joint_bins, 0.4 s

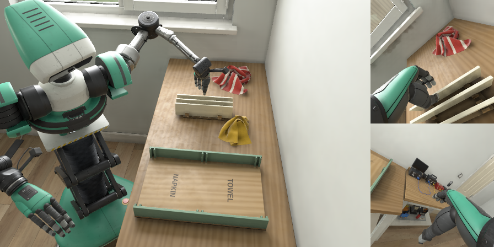R joints 116 81 -95 128 66 -42 37, 539 -206 203, 36 15 -92, 85 36 39, 96, tips 15 -12 123, 21 106 124, 4 106 125, -13 107 122, -28 104 102. L joints 68 131 -69 122 78 -99 133, 177 609 114, 0 0 -100, 75 -66 0, 22, tips 15 -29 124, 21 -66 125, 4 -66 125, -12 -66 122, -27 -68 109. Torso joints 179. Base. Camera 1125 -187 975, -61 44 -66, 58 82 0

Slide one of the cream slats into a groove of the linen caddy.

128 128 128 128 128 128 128 255 128 128 128 128 128 128 128 128 128 128 128 128 128 128 128 126 124 120 126 124 135 132 49 128 125 127 128 129 128 128 129 128 128 130 128 128 130 128 128 128 128 128
